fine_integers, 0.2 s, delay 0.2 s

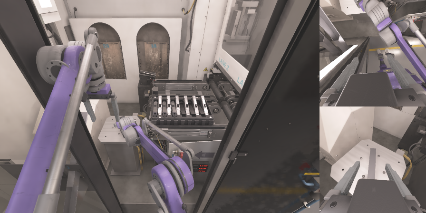R 741 265 952, 68 39 -62, 50 -87 0, 70. L 447 208 1259, 0 0 -100, 0 -100 0, 80. Camera 43 1 1626, 79 1 -61, 1 -100 0
74141,26519,95222,-25502,-6812,-12349,7046,44672,20793,125945,31411,0,27,8000

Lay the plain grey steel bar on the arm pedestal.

71546,25074,100429,-25495,-6814,-12364,7745,44652,20782,125973,31416,1,0,8000
